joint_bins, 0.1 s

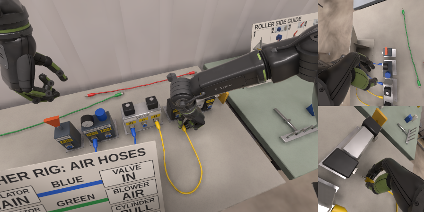R joints 99 21 -124 106 -97 76 -21, 414 -107 56, -11 28 -95, 27 -91 -30, 10, tips 14 33 125, 23 57 125, 6 58 126, -10 43 55, -22 42 51. L joints 131 54 -109 116 -59 102 20, 374 240 329, 36 -29 -89, 70 -55 46, 26, tips 15 -26 124, 24 -67 125, 6 -67 125, -10 -40 66, -21 -39 59. Torso joints 458. Base. Camera 98 -1 599, 61 -1 -79, -2 -100 0

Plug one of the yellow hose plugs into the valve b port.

127 126 129 121 132 129 122 0 128 128 128 128 128 128 128 128 128 128 128 128 128 128 128 128 128 128 128 128 128 128 68 128 128 128 128 128 128 128 128 128 128 128 128 128 128 128 128 128 128 128
